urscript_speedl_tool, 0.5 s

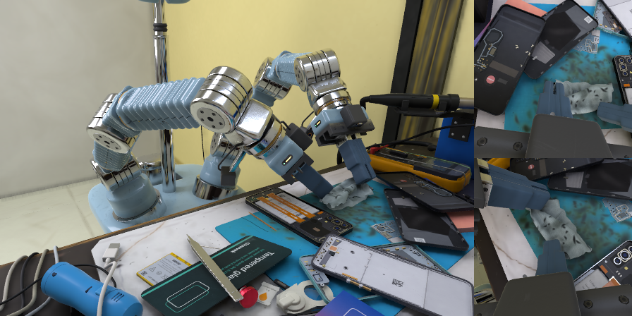R 144 241 512, 73 66 14, 19 0 -98, 0. L 222 228 538, 30 71 -64, -91 0 -42, 2. Camera 1031, 1 35 94, 100 -2 0

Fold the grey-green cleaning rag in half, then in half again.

speedl(in_tool([-0.010, 0.004, -0.010, 0.00, 0.00, 0.00]), a=5) # right
rq_move(255) # right
speedl(in_tool([0.000, 0.000, 0.000, 0.00, 0.00, 0.00]), a=5) # left
rq_move(254) # left
